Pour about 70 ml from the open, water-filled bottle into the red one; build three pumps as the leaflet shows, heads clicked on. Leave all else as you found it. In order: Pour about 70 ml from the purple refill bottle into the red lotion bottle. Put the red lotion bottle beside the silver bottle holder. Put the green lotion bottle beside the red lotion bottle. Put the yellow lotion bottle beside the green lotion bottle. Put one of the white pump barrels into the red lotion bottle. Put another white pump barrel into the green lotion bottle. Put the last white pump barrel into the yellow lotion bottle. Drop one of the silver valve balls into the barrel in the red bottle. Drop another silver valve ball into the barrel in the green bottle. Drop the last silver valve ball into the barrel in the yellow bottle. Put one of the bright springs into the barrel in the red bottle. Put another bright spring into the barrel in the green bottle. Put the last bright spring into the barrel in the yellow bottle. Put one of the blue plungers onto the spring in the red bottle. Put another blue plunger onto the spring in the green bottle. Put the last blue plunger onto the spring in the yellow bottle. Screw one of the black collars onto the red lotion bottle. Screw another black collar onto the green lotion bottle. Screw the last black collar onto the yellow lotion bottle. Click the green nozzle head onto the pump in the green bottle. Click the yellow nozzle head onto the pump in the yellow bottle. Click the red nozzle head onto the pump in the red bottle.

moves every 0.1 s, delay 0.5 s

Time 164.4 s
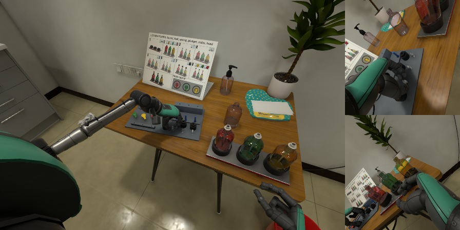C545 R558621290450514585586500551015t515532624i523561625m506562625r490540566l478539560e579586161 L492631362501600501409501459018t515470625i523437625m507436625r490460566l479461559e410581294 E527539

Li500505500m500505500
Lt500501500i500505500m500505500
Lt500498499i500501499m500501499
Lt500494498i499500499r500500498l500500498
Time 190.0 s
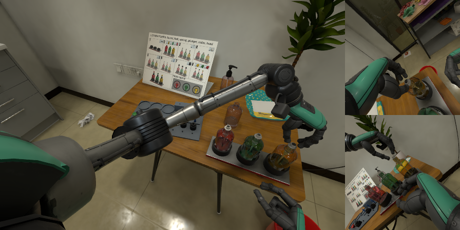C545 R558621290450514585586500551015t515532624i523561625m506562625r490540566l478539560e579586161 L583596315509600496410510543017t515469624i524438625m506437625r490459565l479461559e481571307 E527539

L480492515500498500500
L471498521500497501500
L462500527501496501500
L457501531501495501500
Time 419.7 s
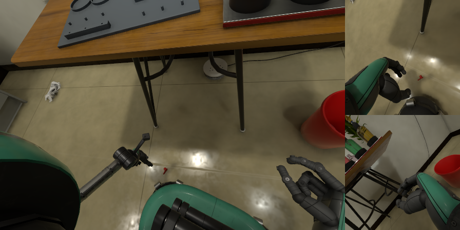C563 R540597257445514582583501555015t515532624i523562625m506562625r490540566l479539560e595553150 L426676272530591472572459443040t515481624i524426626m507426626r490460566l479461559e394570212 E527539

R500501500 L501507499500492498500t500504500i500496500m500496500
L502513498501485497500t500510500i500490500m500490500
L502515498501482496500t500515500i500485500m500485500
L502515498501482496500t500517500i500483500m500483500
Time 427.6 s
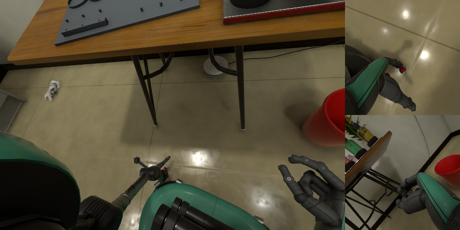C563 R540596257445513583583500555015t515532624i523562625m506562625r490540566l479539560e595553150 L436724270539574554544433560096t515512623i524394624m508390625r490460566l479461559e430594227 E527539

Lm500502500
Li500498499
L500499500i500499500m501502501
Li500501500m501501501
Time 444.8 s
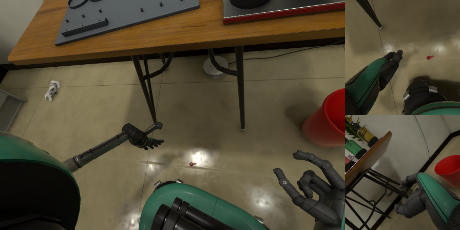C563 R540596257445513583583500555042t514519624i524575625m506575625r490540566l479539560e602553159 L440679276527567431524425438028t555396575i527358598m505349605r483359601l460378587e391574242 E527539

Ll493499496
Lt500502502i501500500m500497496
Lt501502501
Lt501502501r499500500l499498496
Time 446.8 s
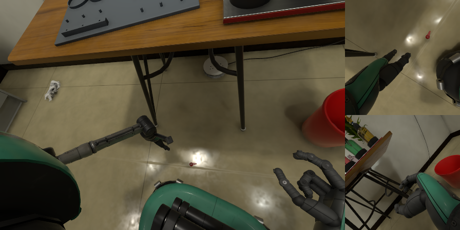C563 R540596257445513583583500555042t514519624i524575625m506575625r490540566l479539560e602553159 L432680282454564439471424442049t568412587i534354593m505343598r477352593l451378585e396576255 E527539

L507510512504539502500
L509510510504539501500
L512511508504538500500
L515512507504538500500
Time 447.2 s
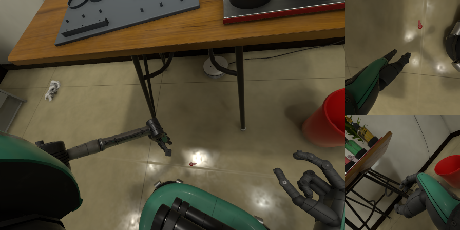C563 R540596257445513583583500555042t514519624i524575625m506575625r490540566l479539560e602553159 L431683289427563473449423461049t568412587i534354593m505343598r477352593l451378585e399577260 E527539

L517513505503538499500
L518513502503537499500
L519514500503536498500
L521514498503535498500
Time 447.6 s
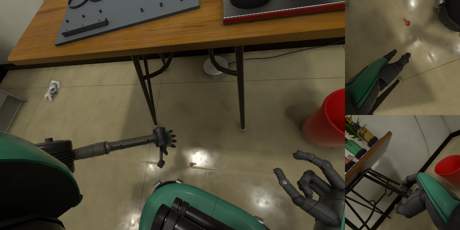C563 R540596257445513583583500555042t514519624i524575625m506575625r490540566l479539560e602553159 L435687295423561520437423490049t568412587i534354593m505343598r477352593l451378585e402579262 E527539

L522514497503534498500
L523514494502533497500e507503504
L522514493502531497500e508503504
L521514492502529497500
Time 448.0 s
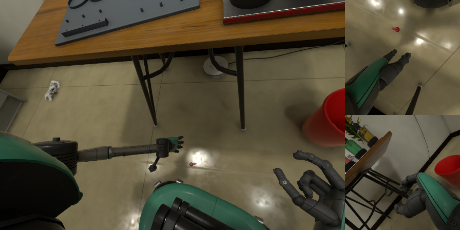C563 R540596257445513583583500555042t514519624i524575625m506575625r490540566l479539560e602553159 L443692298445559559439423521049t568412587i534354593m505343598r477352593l451378585e404580262 E527539

L521513491501527497500
L520512491500525498500
L519511491500523498500
L516511490500520498500
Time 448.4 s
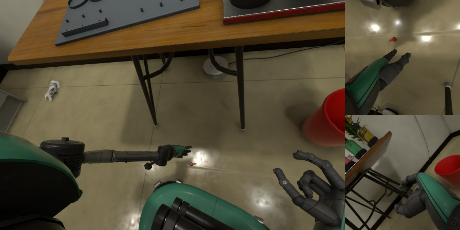C563 R540596257445513583583500555042t514519624i524575625m506575625r490540566l479539560e602553159 L454698298482558580453424544049t568412587i534354593m505343598r477352593l451378585e406581263 E527539

L511508493500514498500
hold
L502500500
L501499500500500500500
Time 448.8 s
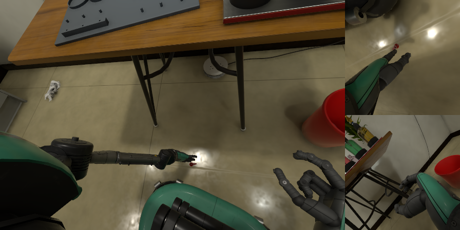C563 R540596257445513583583500555042t514519624i524575625m506575625r490540566l479539560e602553159 L464704294515556582470424558049t568412587i534354593m505343598r477352593l451378585e411584263 E527539

hold
L500504501
L502511504
L503516504
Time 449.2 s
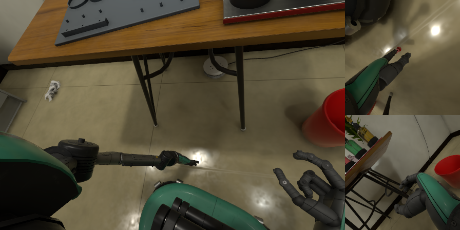C563 R540596257445513583583500555042t514519624i524575625m506575625r490540566l479539560e602553159 L468707291529555578478424562049t568412587i534354593m505343598r477352593l451378585e414585263 E527539

L502516502
L501514501
L501512500
L501510500
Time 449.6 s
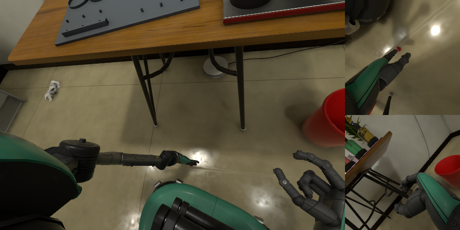C563 R540596257445513583583500555042t514519624i524575625m506575625r490540566l479539560e602553159 L468707292529555578479424562049t569412587i534354593m505343598r477352593l451378585e414586263 E527539

L500508499
L500507501
L500507499
L500505498
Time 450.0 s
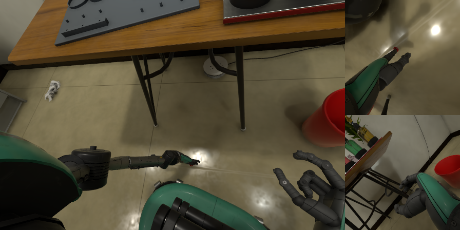C563 R540596257445513583583500555042t514519624i524575625m506575625r490540566l479539560e602553159 L470714293529555578478424561049t568412587i534354593m505343598r477352593l451378585e422590258 E527539

hold
hold
hold
L500501501
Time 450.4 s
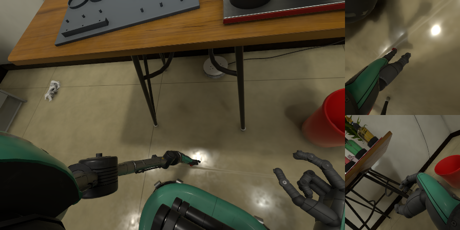C563 R540596257445513583583500555042t514519624i524575625m506575625r490540566l479539560e602553159 L469717293529555578479424562049t568412587i534354593m505343598r477352593l451378585e427593253 E527539

L500503501
L501504500
L501503500
L500502499
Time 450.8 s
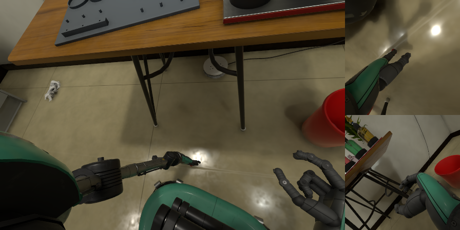C563 R540596257445513583583500555042t514519624i524575625m506575625r490540566l479539560e602553159 L469719293529555578479424562049t568412587i534354593m505343598r477352593l451378585e430594251 E527539

hold
hold
Lm500500499
hold
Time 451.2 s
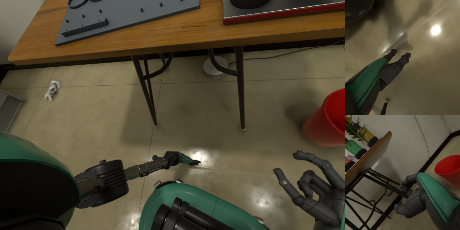C563 R540596257445513583583500555042t514519624i524575625m506575625r490540566l479539560e602553159 L470720293529555578479424562049t568412587i534354593m505343598r477352593l451378585e433595249 E527539

hold
L500501501
L500502501m500500501
L501502499500500499500
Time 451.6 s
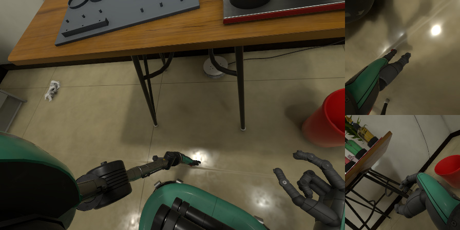C563 R540596257445513583583500555042t514519624i524575625m506575625r490540566l479539560e602553159 L469720293529555578479424562049t568412587i534354593m505343598r477352593l451378585e434595249 E527539

hold
Lm502500500
hold
Lm503499498
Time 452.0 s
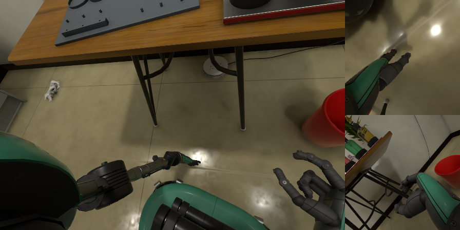C563 R540596257445513583583500555042t514519624i524575625m506575625r490540566l479539560e602553159 L469721293529556578479424562049t568412587i534354593m505343597r477352593l451378585e435595249 E527539

Li500499499m502499499
Lt500498499i499499499
L501498501t497493495i497499499r501500501l500498497
Lt497490491i494501502m502501502r503501502l502497497
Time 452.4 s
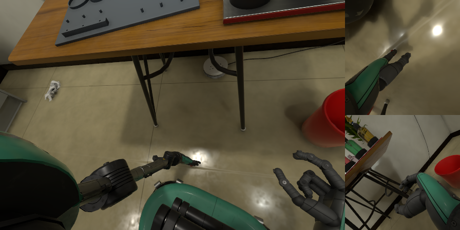C563 R540596257445513583584500555042t514519624i524575625m506575625r490540566l479539560e602553159 L469721293529556577478425563048t568412587i535354593m504344599r477352593l451378585e437595249 E527539

Lt491489491i495501502m502500500r504502503l506499500
Lt490490493m502503503r504502503l507499500
Lt491493496i497501501l506500501
Li496501501r501500500l503500501
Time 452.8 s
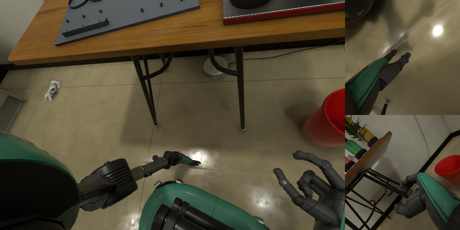C563 R540596257445513583584500555042t514519624i524575625m506575625r490540566l479539560e602553159 L469722293530557577478426563048t569412586i534354593m503344599r477352593l451378584e438595249 E527539

Li496501501m504502503r501499498
Li495503503m504502503r500499498
Li495504504m505503503r500501501l500499499
Lt501500500i495504504m506502502
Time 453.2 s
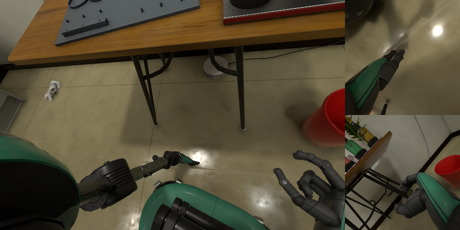C563 R540596257445513583583500555042t514519624i524575625m506575625r490540566l479539560e602553159 L469722293530557577478426563035t561399576i531354594m502344599r481354596l457377584e437595249 E527539

Li495503503m507502502
Li495503504
L502495505i495503505m508502502
L501491505503499501500t499500500i494504505m509502502
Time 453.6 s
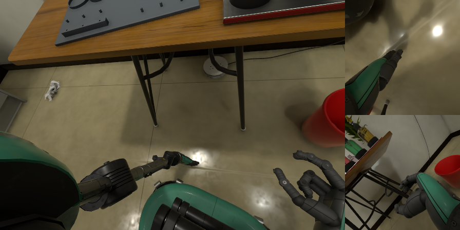C563 R540596257445513583583500555042t514519624i524575625m506575625r490540566l479539560e602553159 L469722292530557577478426563031t556396574i529354594m501345601r482354596l460377585e437595249 E527539

L503487505503500500500
L502486498i494502501m508502502
L499486497i496499499
L497482498i496497497m504502502
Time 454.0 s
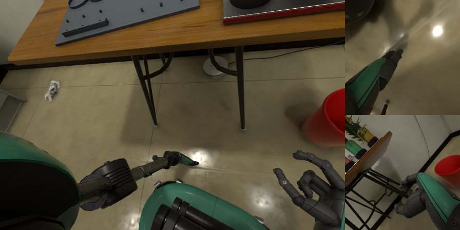C563 R540596257445513583583500555042t514519624i524575625m506575625r490540566l479539560e602553159 L469722292530557577479426564030t557396574i528356595m501347602r482355598l460376584e438595249 E527539

L499475499i496496496
L498478499500499501500m503501502
Li497496496
R500500499 L500498500500500500500i497496496m503501501
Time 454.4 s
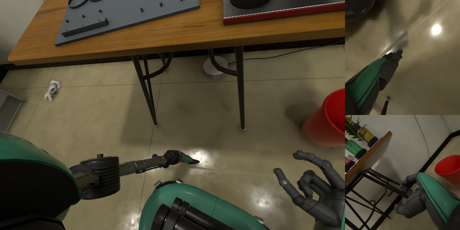C563 R540596257445513583583500555042t514519624i524575625m506575625r490540566l479539560e602553159 L470717293530555578478424562026t556396574i526362602m506348603r482355598l460376584e428593253 E527539

Li497496496
Li500499498m500500499
L501499501i503500499m496498498
hold
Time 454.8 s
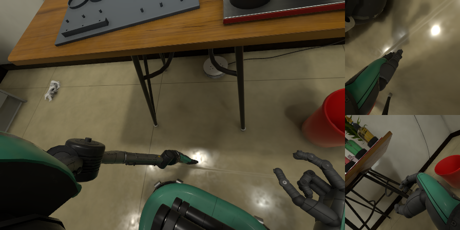C563 R540596257445513583583500555042t514519624i524575625m506575625r490540566l479539560e602553159 L469709293529555578478424562028t556396574i526359600m506347602r482355598l460376584e417587263 E527539

Li502499498
Lt502501501i501500499
Lt516515510i500507507m500506506r501507506
Lt522543527i499519516m501516513r502540522l502519515
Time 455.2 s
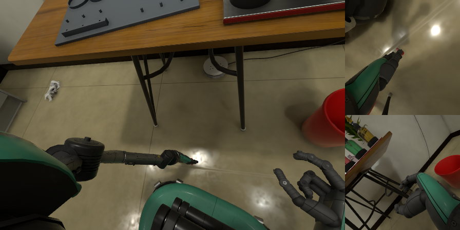C563 R540596257445513583584500555042t514519624i524575625m506575625r490540566l479539560e602553159 L469709293529555578478424562029t556396574i524356597m508348603r482355598l460376584e417586264 E527539

Lt504572543i498526519m501528518r505586509l511561517
Lt463588541i498524514m501533515r507592465l517580488
Lt441575523i499514507m501527509r506558447l514559462
Lt452545505m501518504
